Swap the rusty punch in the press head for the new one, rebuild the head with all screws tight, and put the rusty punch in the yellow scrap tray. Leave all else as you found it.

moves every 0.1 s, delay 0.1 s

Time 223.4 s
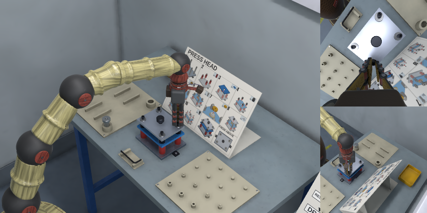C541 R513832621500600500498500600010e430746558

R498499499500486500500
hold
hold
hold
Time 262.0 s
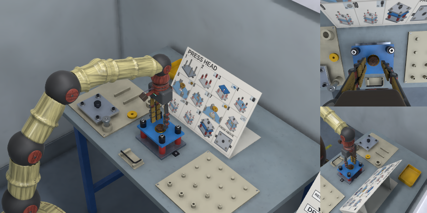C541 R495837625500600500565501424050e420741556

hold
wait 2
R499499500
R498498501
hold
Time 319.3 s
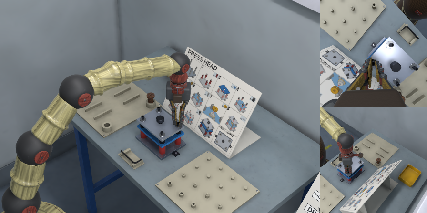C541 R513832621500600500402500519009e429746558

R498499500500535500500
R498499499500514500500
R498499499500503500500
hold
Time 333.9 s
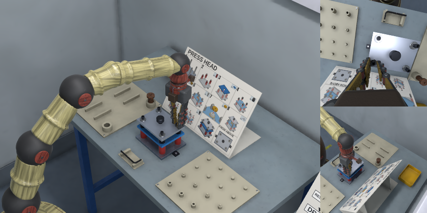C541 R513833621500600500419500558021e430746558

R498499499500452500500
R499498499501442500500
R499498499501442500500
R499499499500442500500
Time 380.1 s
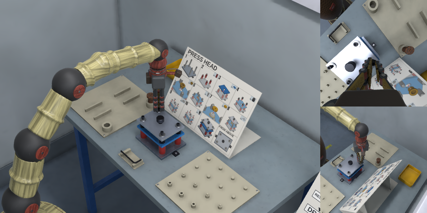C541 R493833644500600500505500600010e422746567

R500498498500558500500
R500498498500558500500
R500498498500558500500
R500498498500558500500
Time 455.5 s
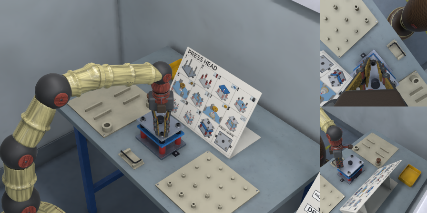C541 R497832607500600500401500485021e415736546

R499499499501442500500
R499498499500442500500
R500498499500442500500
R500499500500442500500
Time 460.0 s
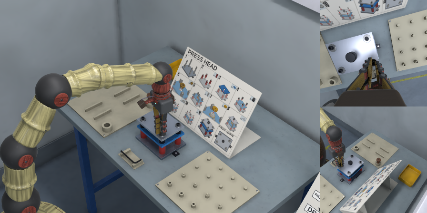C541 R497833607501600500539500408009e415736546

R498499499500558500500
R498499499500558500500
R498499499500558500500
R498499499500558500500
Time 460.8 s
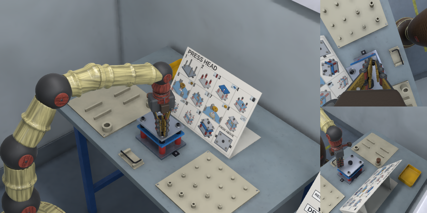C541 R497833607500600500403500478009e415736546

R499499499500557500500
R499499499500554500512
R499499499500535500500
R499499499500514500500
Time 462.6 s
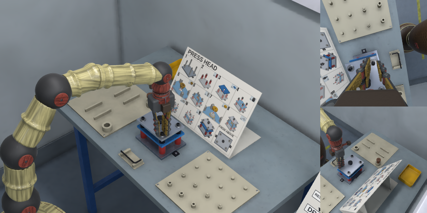C541 R497833607500600500417500444021e415736546

R500498499500442501500
R500498499500442501500
R500499499500442500500
R499499499500442500500
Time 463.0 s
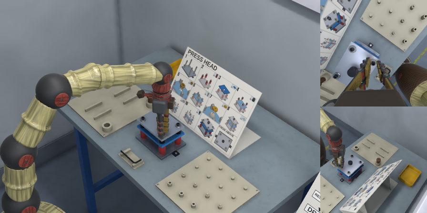C541 R497833607500600500489500401021e415736546

R499498499500442500500
R499498500500442500500
R500498500500442500500
R500498500500442500500
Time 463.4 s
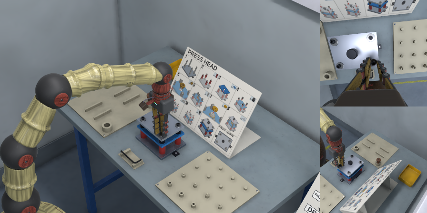C541 R497833607500600500569500428021e415736546

R499499499500442500500
R499499499500442501500
R499498500500442501500
R499498500500442500500
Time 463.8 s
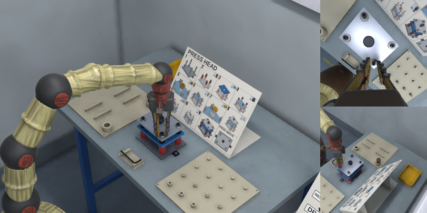C541 R497833607500600500600500507021e415736546

R499499500500442500500
R499499499501442500500
R499498500501442500500
R498498499500442500487
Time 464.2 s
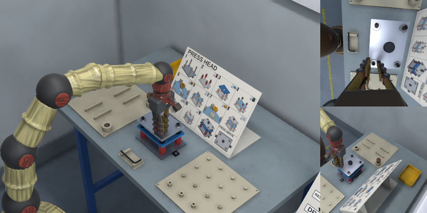C541 R497833607500600500559500581021e415736547

R498498500500442500500
R499499500500446500500
R499499499500466500500
R499498499500488500500
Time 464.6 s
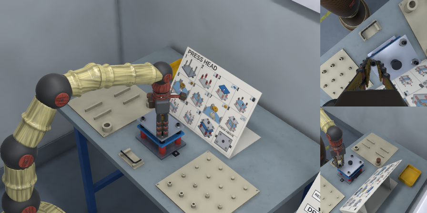C541 R497833607500600500478500598020e415736547

R499498499
hold
hold
R499498499500500500496
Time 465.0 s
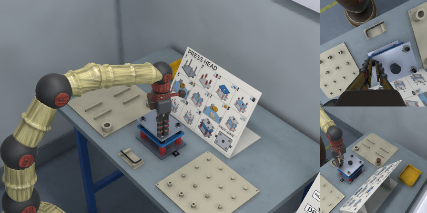C541 R497833607500600500468500595010e415736547

R499498499500500500504
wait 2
R499498499501524500500
R499498499501548500500
R500499499500557500500
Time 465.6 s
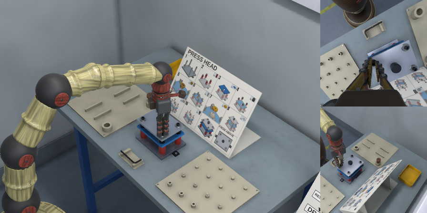C541 R497833607500600500481500598010e415736546

R499499499499558500500
R499499498500558500500
R499499498500558500500
R499499498500558501500
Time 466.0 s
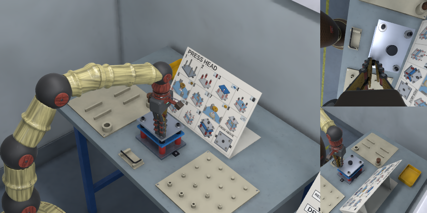C541 R497833607501600500563499578010e415736546

R499499498500557501500
R499499498500557500500
R499499498499558500500
R498499498499558500500
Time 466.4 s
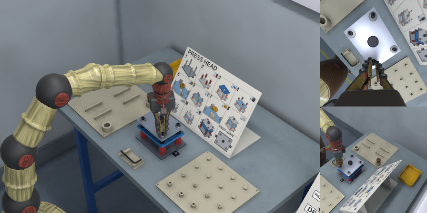C541 R497833607500600500600500503010e415736546

R498499498500558500500
R498499498500558500500
R498499499500558500500
R498499499500558500500
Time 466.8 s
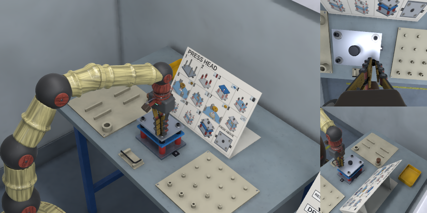C541 R497833607500600500567500425010e415736546

R498499499500558500500
R498499499500558500500
R498499499500558500500
R498499499500558500500
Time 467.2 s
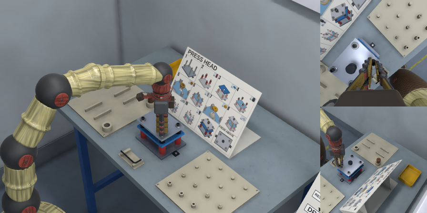C541 R497833607500600500486500401010e415736546

R498499499500557500500
R498499500500557500500
R499499500500558500500
R499499500500558500500
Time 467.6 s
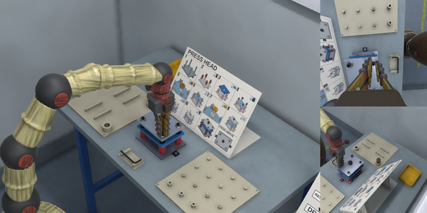C541 R497833607500600500415500447010e415736546

R499499500500558500500
R499499500500558500500
R499499499500554500511
R499499499500535500500
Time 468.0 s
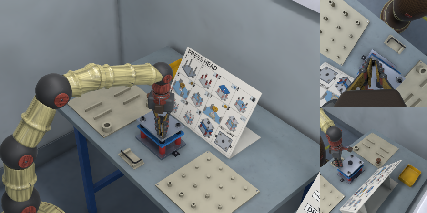C541 R497833607500600500405500531010e415736546

R499499499499514500500
hold
R499499499500500500500
hold
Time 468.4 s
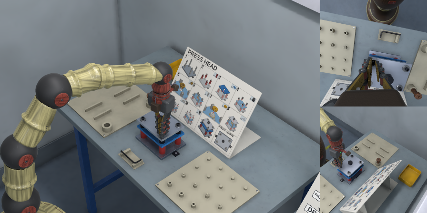C541 R497833607500600500419500559013e415736547

hold
hold
hold
R499498499500476500500
R499498499500452500500
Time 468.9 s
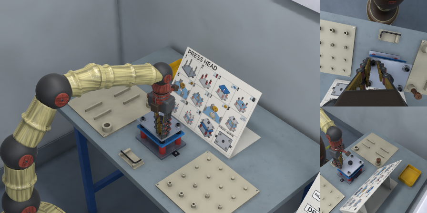C541 R497833607500600500419500559021e415736546

R499498499500443500500
R499498499500442500500
R499498499501442500500
R499498499501442500500
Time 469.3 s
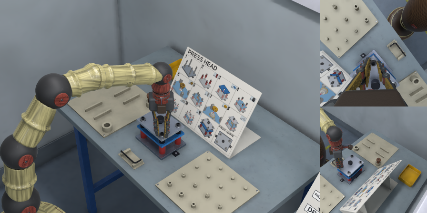C541 R497833607500600500401500485021e415736546

R500499499500442500500
R500499499500442500500
R499498499500442500500
R499498499500442500500
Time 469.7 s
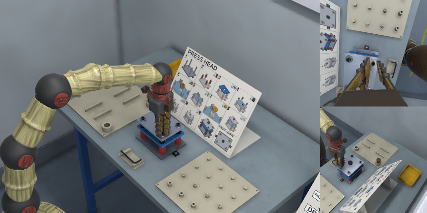C541 R497833607500600500448500414021e415736546

R499498499500442500500
R500499500500442500500
R500498500500442500500
R500498500500442500500
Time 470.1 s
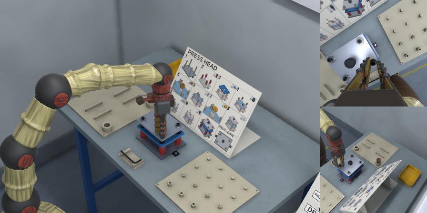C541 R497833607500600500532500405021e415736546

R500498499500442500500
R499499499500442500500
R499499500500442500500
R499499500500442500500
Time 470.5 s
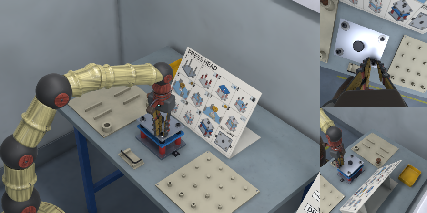C541 R497833607500600500593500464021e415736546

R499498500500442500500
R499498500500442500500
R499498500500442500500
R499499499500442500500
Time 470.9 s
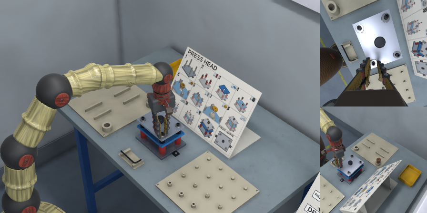C541 R497833607500600500588500548021e415736547

R499499499500442500500
R499498499501442500479
R499498500501442500500
R498498499500446500500
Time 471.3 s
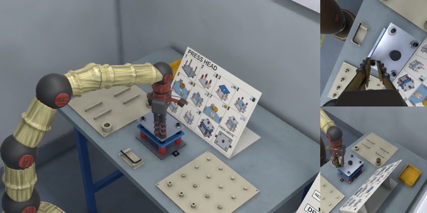C541 R497833607500600500519500598021e415736546

R498499499500466500500
R499499500500487500500
hold
hold
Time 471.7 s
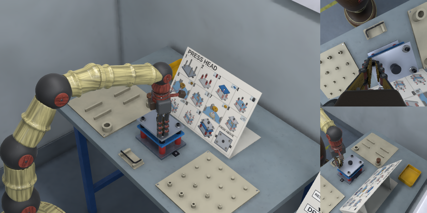C541 R497833607500600500467500594011e415736546

hold
hold
R500498499500524500500
R500498499500548500500
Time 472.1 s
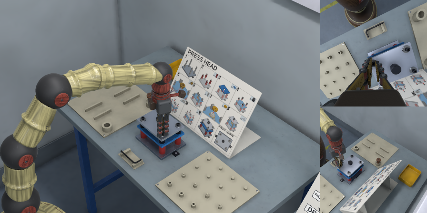C541 R497833607500600500467500595010e415736547

R500498499500556499500
R500498499500557499500
R500498499500557500500
R500498499500557500500
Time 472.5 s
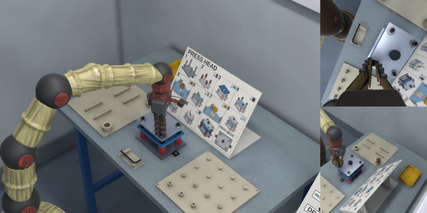C541 R497833607500600500543500590010e415736546

R500498498500557500500
R499498498500557500500
R499498498499557500500
R499498498499557500500
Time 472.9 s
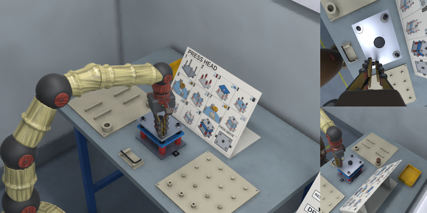C541 R497833607500600501596500527010e415736546

R499498498500557500500
R498498498500557500500
R498498499500557500500
R498498499500557500500
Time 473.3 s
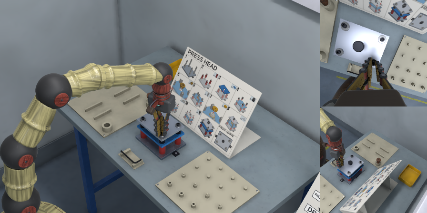C541 R497833607500600500583500445010e415736546

R498498499500557500500
R498498499500557500500
R498498499500557500500
R499498499500557500500
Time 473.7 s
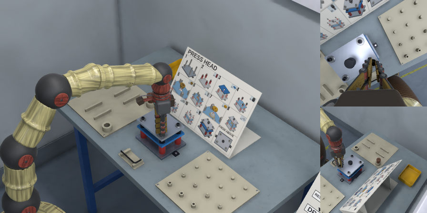C541 R497833607501600500513500401010e415736546

R499499499500557500500
R499499499500553500500
R499499499500533500500
R499499499500512500500
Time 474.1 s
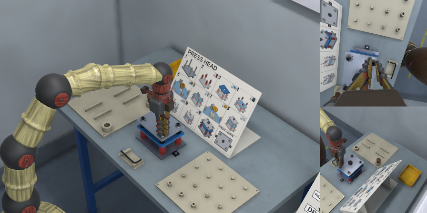C541 R497833607500600500436500423010e415736546

R499499499500503500500
hold
hold
R499499499500499500516
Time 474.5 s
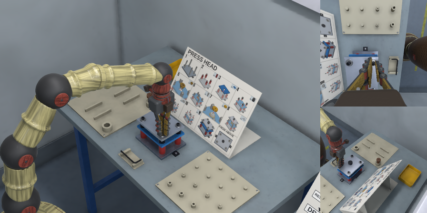C541 R497833607500600500427500431009e415736546

hold
hold
hold
hold
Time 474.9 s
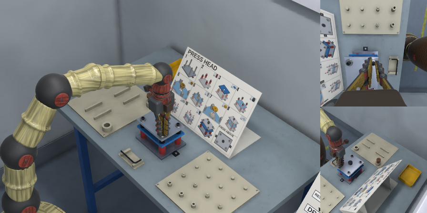C541 R497833606500600500428500431010e415736546

R499499500
R499498500
hold
hold
R496490498498485502493
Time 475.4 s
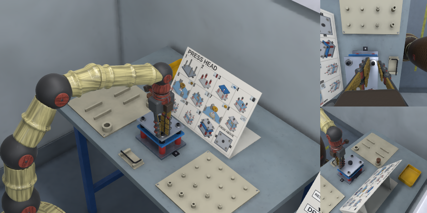C541 R497833607500600500428500431025e415736546

R491482496496469503500
R484483493495462503500
R478490490494460503500
R475494489493459502500
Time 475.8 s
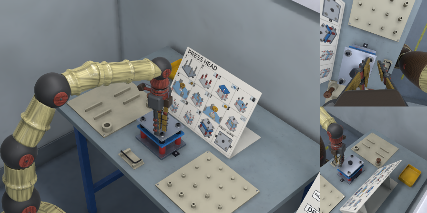C541 R493829605498600494458494409025e413735546

R475495489493459501500
R476497489492460500500
R476498489492460499500
R476499489493459498500
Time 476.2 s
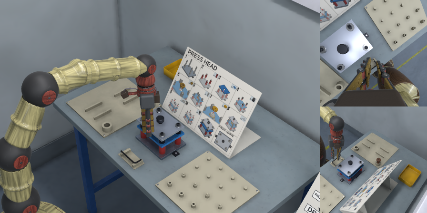C541 R483827600504599484518484403018e405732543

R476500489494459498500
R476503489494459497500
R478507490495459495500
R480510491496460495500
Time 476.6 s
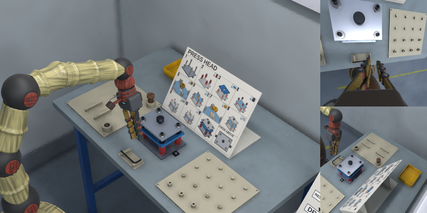C541 R473828596520596481569473433018e392728535

R482514492497460495500
R485518493498459494500
R488520495499459493500
R490522496501459494500
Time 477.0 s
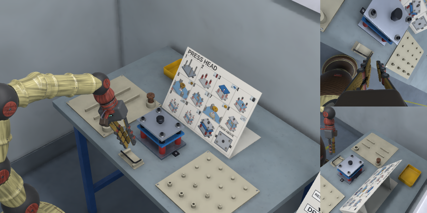C541 R465835593537593494592463487018e380727522

R492522497502461494500
R496518498502468495500
R498514499502475497500
R499513499502478497500
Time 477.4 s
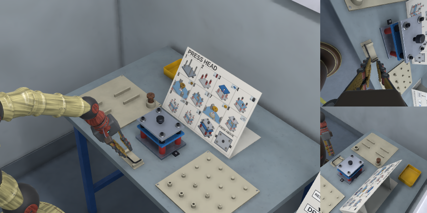C541 R461844592542589519581454536018e372728513

R499513499502480497500
R499513498502487498500
R500511498501494499500
R499506498
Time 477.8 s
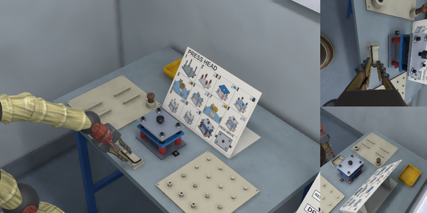C541 R461851592538587532567450555018e372728514

hold
hold
R500499499
R501501500
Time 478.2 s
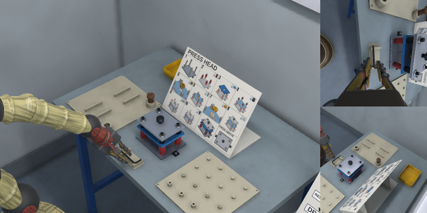C541 R461852592538587533565450557018e373728515

R504508502
R507513504
R507513504
R504508502
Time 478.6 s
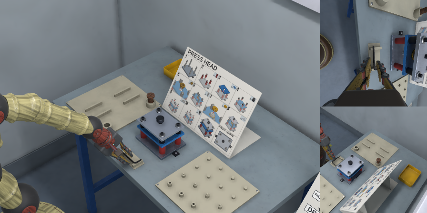C541 R463856593538587533566450557018e377728518

R501503500
R500499499
hold
R500498499500500500482
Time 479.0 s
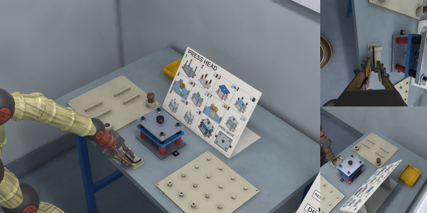C541 R464859594538587533565450557018e379729520

R500499499
hold
hold
hold
hold
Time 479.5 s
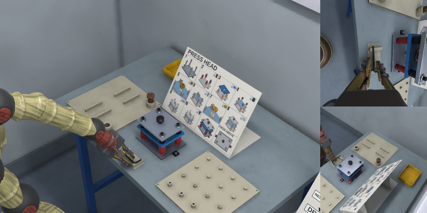C541 R464859594538587533566450557014e379729520

hold
hold
hold
hold
